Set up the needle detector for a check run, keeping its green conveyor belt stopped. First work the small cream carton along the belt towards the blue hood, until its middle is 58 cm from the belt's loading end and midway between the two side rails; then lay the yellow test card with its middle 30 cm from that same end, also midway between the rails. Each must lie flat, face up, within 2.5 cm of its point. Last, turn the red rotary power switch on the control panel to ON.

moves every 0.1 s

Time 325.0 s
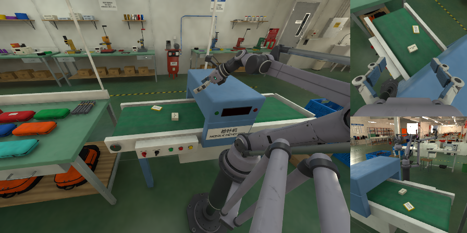C537 R531566406441569541548490587106

hold
R498504502502496496500
R495510505505490491486
R492516508507483486500
R490520511509478481482
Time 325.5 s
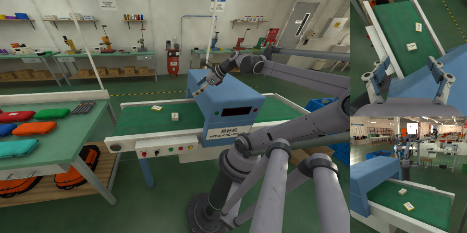C537 R528572408445575537529476593090

R489522512511475478500
R489521511511475477500
R489520511511475478500
R490521511511475478500
R490521511511475478500
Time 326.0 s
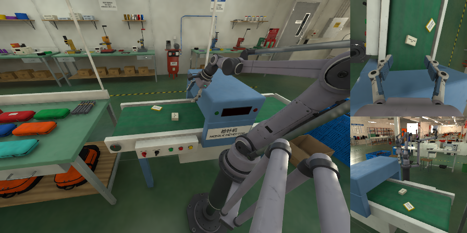C537 R523583414464588532470457585079

R490520511511475477500
R489521512511475478500
R488523513511475478500
R486528516511475478500
R482533519510475478500
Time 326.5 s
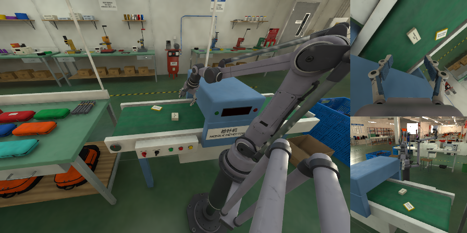C537 R516597422485591539419466549079

R479538522510476479500
R478541523509479482500
R478541524508482485500
R477541524507484486500
R478539522506487488500
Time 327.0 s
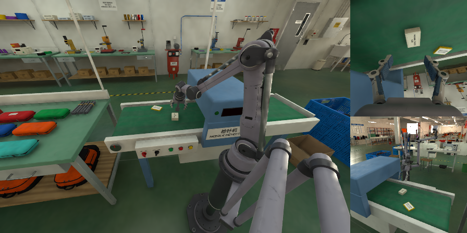C537 R504619435498587550401491512079

R481535519504490491500
R485527515503492493500
R489518510502494495500
R494510506
hold
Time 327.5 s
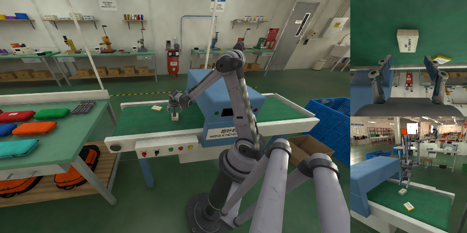C537 R498630441501585553400500501079

R500500500500500500500
hold
hold
R501507502
R502517505
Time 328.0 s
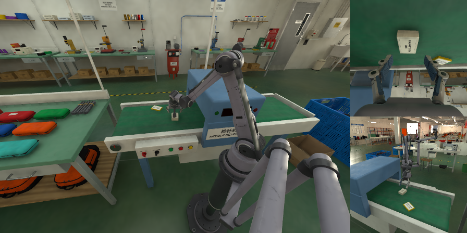C537 R498632442501584554400500501079

R503524506
R502526506
R501523505
R501518504
R501511502
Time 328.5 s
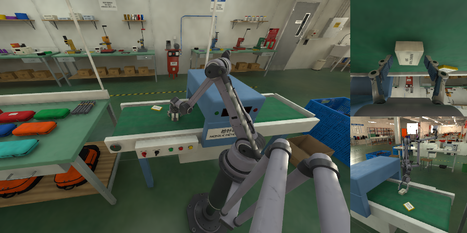C537 R499644444501584554400500501079

hold
hold
R500500500500500500466
hold
hold
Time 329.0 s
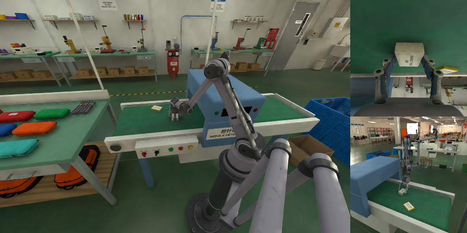C537 R499644444501584554400500501056

hold
hold
R500500500
R500500500500500500492
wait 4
R506500504500505500500
R514500509500510500500
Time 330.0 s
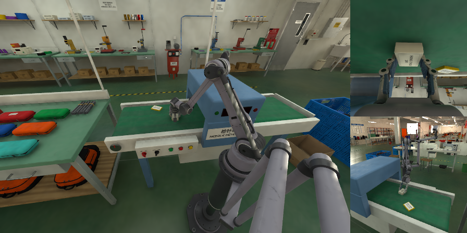C537 R500644445502584554400500504053

R520500513500514500500
R522500515500516500500
R524500516500517500500
R524500516500516500500
R523500515500515500500
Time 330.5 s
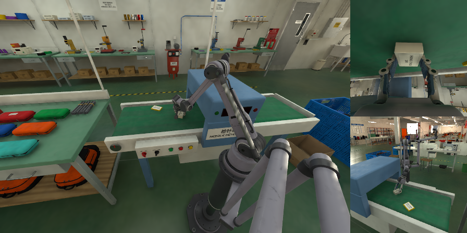C537 R512644453517584551405500532053

R519500512500514500500
R515500509500511500500
R509500506500507500524
R505500504
hold
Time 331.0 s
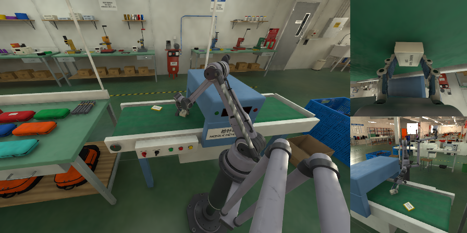C537 R519644457525585547412500548068

R500500500
hold
hold
hold
R498487498
R495474496500499500500
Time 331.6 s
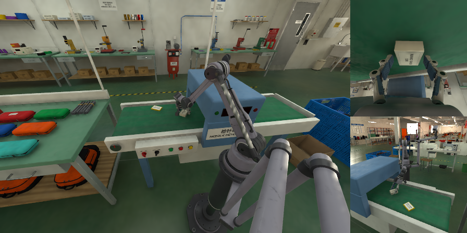C537 R519644457525585547412500548077

R487467497500493500500
R477468502501485500507
R467481508502476500500
R461495514502469500500
R460502516502466501500
